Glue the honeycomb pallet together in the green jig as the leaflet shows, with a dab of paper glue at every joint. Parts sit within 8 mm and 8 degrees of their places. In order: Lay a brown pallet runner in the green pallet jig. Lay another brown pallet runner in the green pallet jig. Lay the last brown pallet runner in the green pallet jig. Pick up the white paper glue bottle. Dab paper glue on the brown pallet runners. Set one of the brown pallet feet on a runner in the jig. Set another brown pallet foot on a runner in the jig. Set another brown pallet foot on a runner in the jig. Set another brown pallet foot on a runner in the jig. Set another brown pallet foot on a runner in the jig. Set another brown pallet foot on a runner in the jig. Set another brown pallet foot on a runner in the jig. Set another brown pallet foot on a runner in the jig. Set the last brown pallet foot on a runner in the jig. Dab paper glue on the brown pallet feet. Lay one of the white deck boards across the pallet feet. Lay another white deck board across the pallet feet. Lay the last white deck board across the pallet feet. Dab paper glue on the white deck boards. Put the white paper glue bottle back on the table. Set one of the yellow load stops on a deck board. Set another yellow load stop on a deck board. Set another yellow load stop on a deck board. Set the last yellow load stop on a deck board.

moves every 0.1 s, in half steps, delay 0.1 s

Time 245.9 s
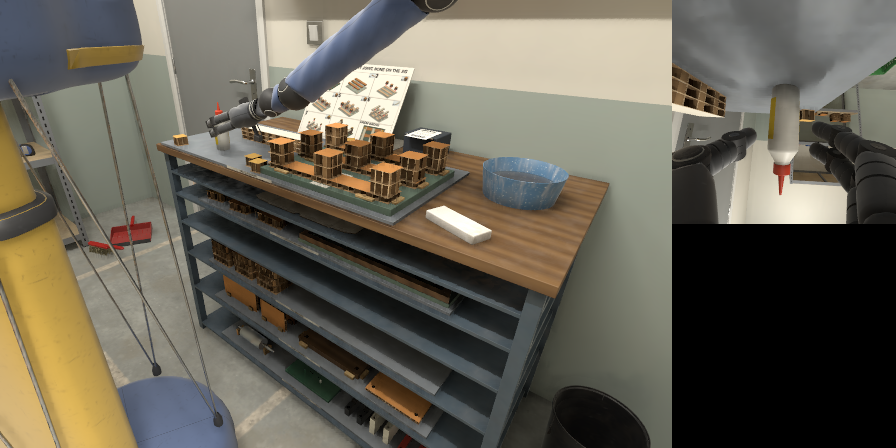C527 R412577561431541560434500425070t500453676i515545678m485546678e547480458

R476510516
R488502507
hold
R497498499
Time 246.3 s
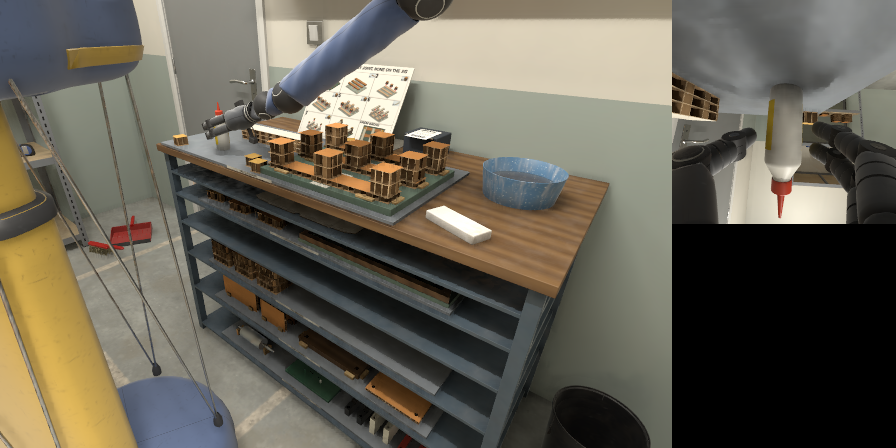C527 R408580564432541561434500425070t500453676i515545678m485546678e544483463

Rt500504500i500496500m500496500
Rt500505500i500495500m500495500
Rm500495500
Rt500505500i500495500m500495500
Rt500504500i500495500m500495500
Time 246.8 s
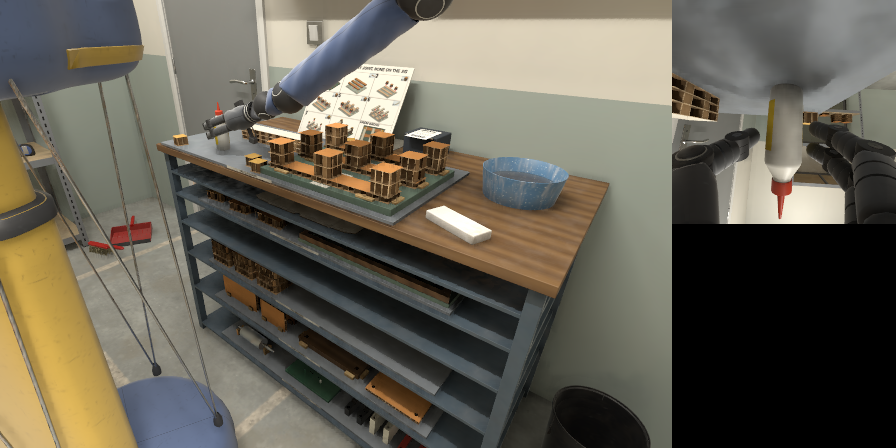C527 R408580564432541561434500425062t500457676i515541678m485541678e544483463

Rt500504500i500495500m500495500
Rt500504500i500495500m500495500
Rt500504500i500495500m500495500
Rt500504500i500495500m500495500
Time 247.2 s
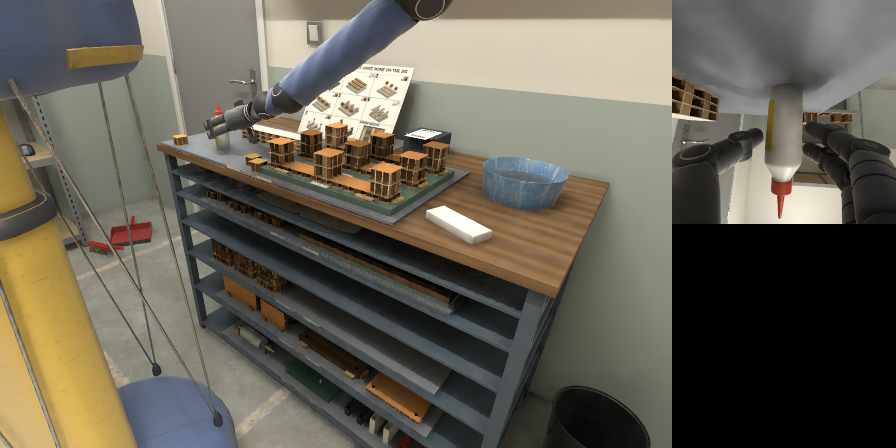C527 R408580564432541561434500425051t500462676i515535678m485535678e544483463

Rt500504500i500495500m500495500
Rt500504500i500495500m500495500
Rt500504500i500501500m500495500
Rt500501500i500499500m500499500
Rt500506499i500495499m500496499
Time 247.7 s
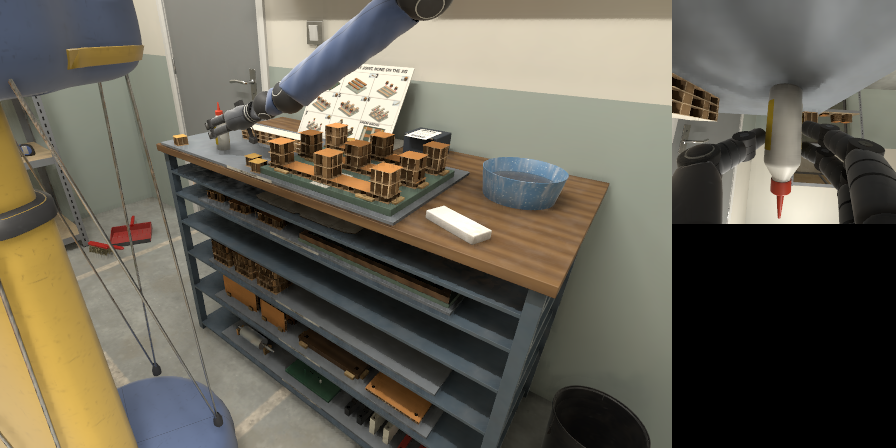C527 R408580564432541561434500425042t500466677i515532678m485530678e544483463

Rt500512496i500489497m500491497
Rt500517495i500487496m500487496
hold
Ri500487497m500487497
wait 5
R499496496
hold
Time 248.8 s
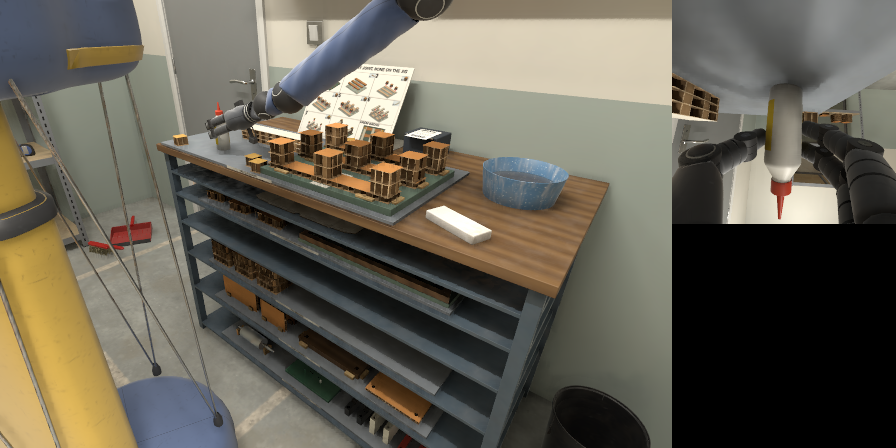C527 R408580564432541561434500425039t500468676i515530678m485529678e544483463

hold
hold
R497478499
R499454496497502503500
R513430480480514519500e526462462
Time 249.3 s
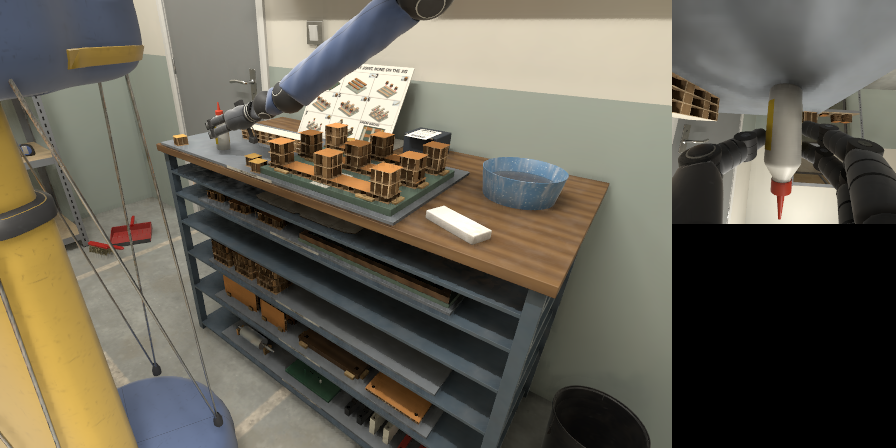C527 R408578563432541561434500425039t500468676i515530678m485529678e545483463

R529420460460526535500e535456432
R542434444445536550500e537462410
R547456438438542559500e533470405
R549472433433544565500e528474403
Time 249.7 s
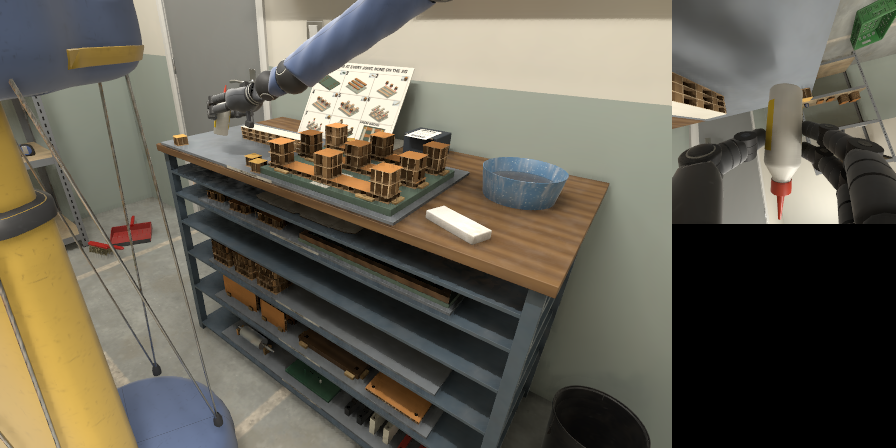C527 R413566558433541562427475437039t500468676i515530678m485529678e551475451

R549472435434544567500e525472400
R549474435433542565500
R548474436435542565500
R548472436436544566500
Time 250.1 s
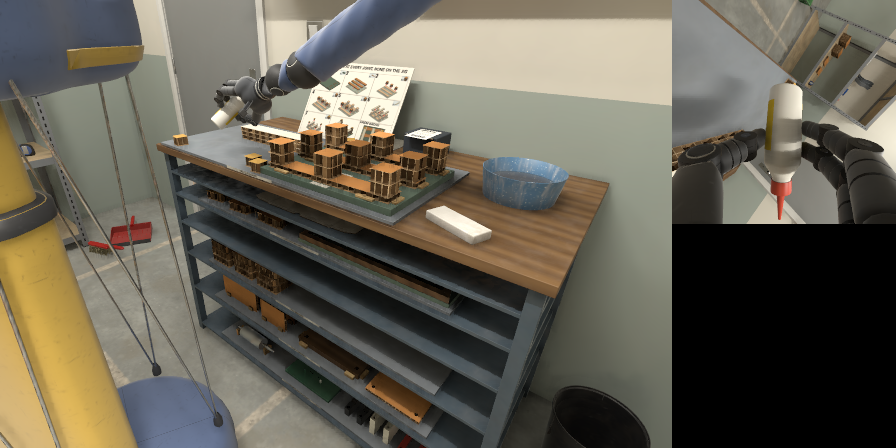C527 R425559543435540564443418493039t500468676i515530678m485529678e556469431

R549474435436544566500
R551472434437544568500
R549472433438542570500e502450402
R549474435438542570500e499446406
